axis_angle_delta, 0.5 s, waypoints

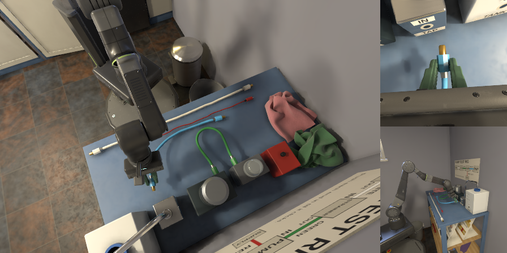R 574 -337 69, 34 -24 -91, -57 -82 0, 20. Base. Camera 727 -316 785, -23 28 -93, 77 64 0

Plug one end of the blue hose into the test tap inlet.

position: 3.2 -0.2 -1.7; rotation: 0.02 -0.06 1.00 9.4; gripper: 0.0
base: 0.0 0.0 0.0
